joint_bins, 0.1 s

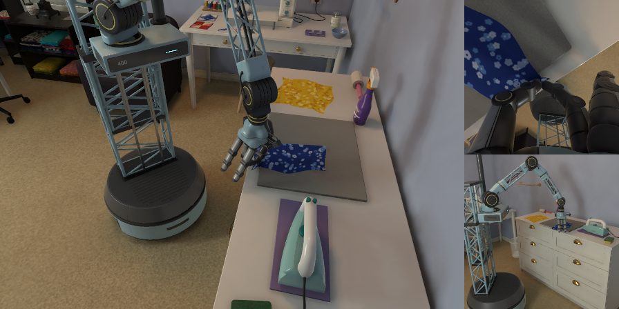R joints -28 50 -17 100 28 34 80, 711 196 252, -1 4 -100, 6 -100 -4, 0, tips 0 -12 177, 30 110 169, 0 9 179, -30 113 167. Torso joints 594. Camera 1306 -297 978, -62 41 -68, 54 84 1

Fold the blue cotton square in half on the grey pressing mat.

128 128 128 128 128 128 128 25 128 123 129 128 127 129 128 134 129 128 131 126 128
